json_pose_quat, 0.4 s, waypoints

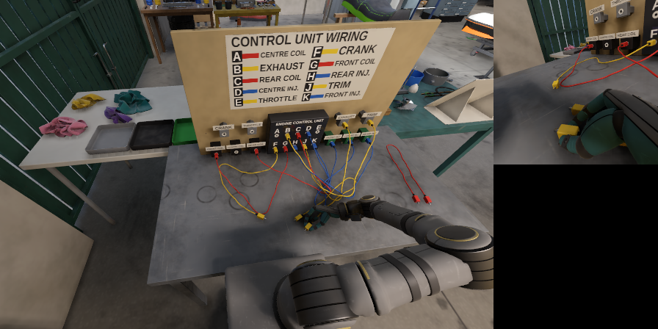R 293 -120 10, -44 69 -57, 85 53 0, 3, tips 14 27 104, 14 49 105, 5 36 61. Base. Head -8 49. Camera 16 147 707, 65 -9 -75, -14 -99 0
{"arm": {"position": [0.293, -0.120, 0.010], "rotation": [0.405, -0.429, -0.776, -0.223], "gripper": 0.003, "thumb": [0.014, 0.027, 0.104], "index": [0.014, 0.049, 0.105], "middle": [0.005, 0.036, 0.061]}, "base": [0.000, 0.000, 0.000], "head": [-0.141, 0.855]}

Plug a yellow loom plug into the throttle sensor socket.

{"arm": {"position": [0.310, -0.084, 0.058], "rotation": [0.401, -0.444, -0.768, -0.231], "gripper": 0.000, "thumb": [0.014, 0.038, 0.100], "index": [0.015, 0.039, 0.101], "middle": [0.005, 0.036, 0.057]}}
